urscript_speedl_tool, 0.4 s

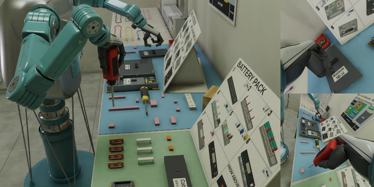R -110 386 973, -3 99 15, 59 -10 80, 35, tips 15 13 124, 21 63 126, 4 64 125. L 48 580 1713, 0 100 0, -100 0 -7, 13, tips 17 -28 106, 18 -67 107, 6 -44 74. Base. Camera 624, -2 45 89, 100 5 0

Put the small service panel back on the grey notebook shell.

speedl(in_tool([0.000, 0.000, 0.000, 0.00, 0.00, 0.00]), a=5) # right
rq_move(201) # right
set_thumb([0.000, 0.000, 0.000]) # right
set_index([0.000, 0.000, 0.000]) # right
set_middle([0.000, 0.000, 0.000]) # right
speedl(in_tool([0.004, -0.005, 0.070, 0.00, 0.00, -0.07]), a=5) # left
rq_move(222) # left
set_thumb([0.000, 0.000, 0.000]) # left
set_index([0.000, 0.000, 0.000]) # left
set_middle([0.000, 0.000, 0.000]) # left
set_base([0.000, 0.000, 0.000])
